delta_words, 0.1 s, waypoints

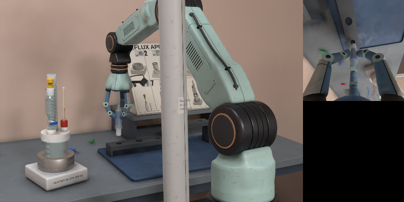R -105 370 1471, 0 100 0, -23 0 -97, 16, tips 0 -16 146, 14 8 145, -14 8 145. Base. Camera 1403, 1 21 98, 100 -3 0

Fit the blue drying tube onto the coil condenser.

R left 17 up 67 near 19 tipaway 0 close 15t500511495i486492492m515492492 B500500500
